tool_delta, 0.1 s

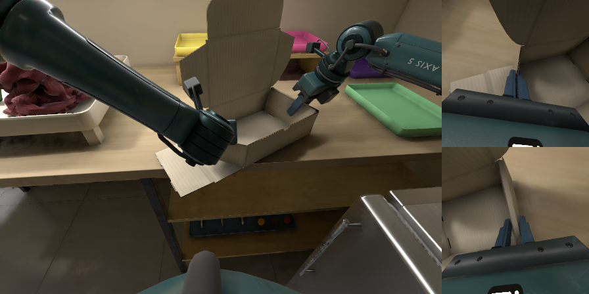R 209 287 477, -26 91 31, 84 6 54, 18. L -32 287 380, -6 56 82, 100 0 8, 2. Base. Head -4 42. Camera 337, 0 67 74, 100 0 0

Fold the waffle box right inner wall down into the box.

R500502500499500501490 L499499502500500500498 B500500500
